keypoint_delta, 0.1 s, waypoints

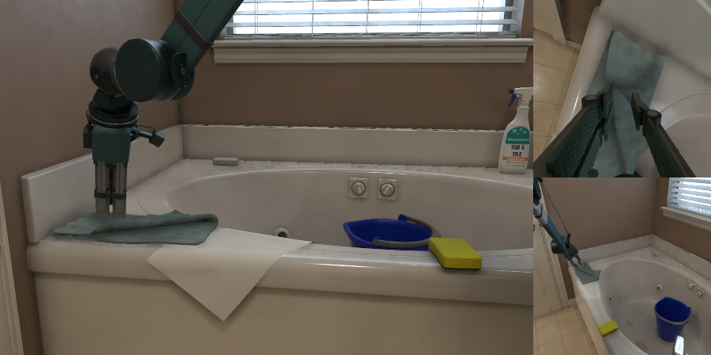R -335 271 929, -21 91 36, -17 -39 90, 32. Camera 847, 0 23 97, 100 0 0

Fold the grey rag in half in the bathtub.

R531480567516507459519516483
